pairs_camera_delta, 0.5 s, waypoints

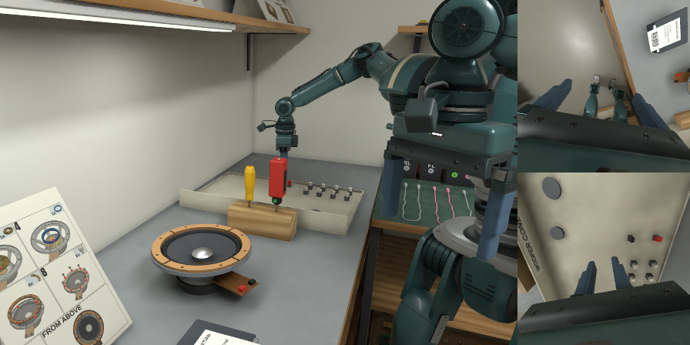R 86 -17 1380, -1 95 31, 16 -30 94, 28. L 197 59 451, -2 95 30, -55 -26 79, 110. Base. Camera 524, 2 -95 -30

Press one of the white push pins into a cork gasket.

R: position x=+78 y=+21 z=+72 rotation rx=-0.1 ry=+0.8 rz=+0.3 | L: position x=+0 y=+0 z=+0 | base forward=+0 left=+0 turn_left=+0.0
